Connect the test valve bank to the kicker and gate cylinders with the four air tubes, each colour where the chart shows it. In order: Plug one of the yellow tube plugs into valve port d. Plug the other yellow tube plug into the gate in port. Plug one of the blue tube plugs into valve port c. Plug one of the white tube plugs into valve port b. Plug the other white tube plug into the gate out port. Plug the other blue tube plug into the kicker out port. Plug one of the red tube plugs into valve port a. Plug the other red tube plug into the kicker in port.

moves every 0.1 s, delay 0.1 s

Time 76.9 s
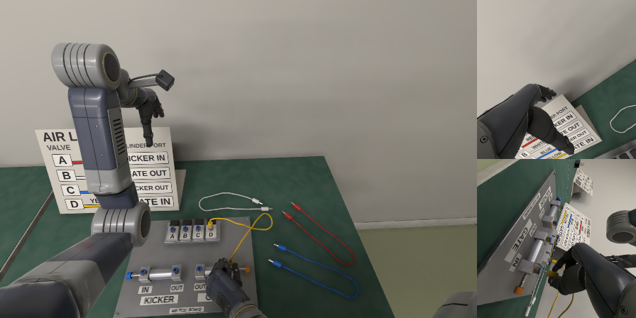C548 R497653287519555582403497525002t516534625i516559626m507544568r490542560l479541554e581623203 L448590354500600500504500400096t515512623i521394624m504394625r487393622l472396602e443607294

R501500499501500499500
R501500499501500497500
R500501499501500497500
R500501499
R500502499
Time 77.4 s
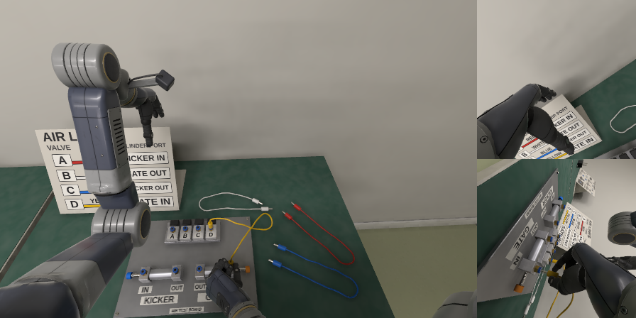C548 R497654288521553582403499525002t516534625i516559626m507544568r490542560l479541554e580624204 L448590354500600500504500400096t515512623i521394624m504394625r487393622l472396602e443607294

R500503499
R500503499
R500502499
R500502499t502505499
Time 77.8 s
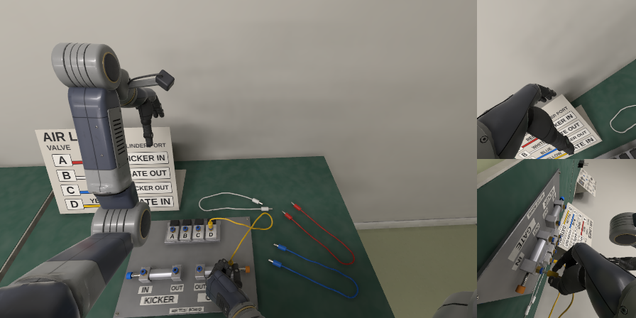C548 R497655288521553582403499525002t516534625i516559626m507544568r490542560l479541554e580624204 L448590354500600500504500400096t515512623i521394624m504394625r487393622l472396602e443607294

R501503499
R501503499
R501504499
R500499499
